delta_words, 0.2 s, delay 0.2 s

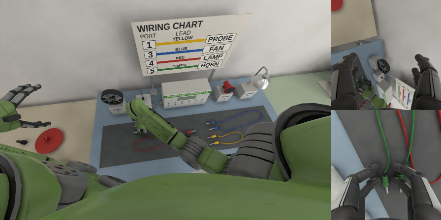R -128 755 265, 0 100 0, -14 0 -99, 23, tips 18 -19 147, 18 20 147, -18 19 146, -18 -19 146. L -487 424 232, 1 71 71, 4 -71 71, 126, tips 18 74 147, 18 -74 147, -18 -74 147, -18 74 147. Base. Head -9 63. Camera 772, 0 89 45, 100 0 0

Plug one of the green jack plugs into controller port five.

R down 2 cw 1 close 1i500499500m500501500r500499501 L right 0 B500500500
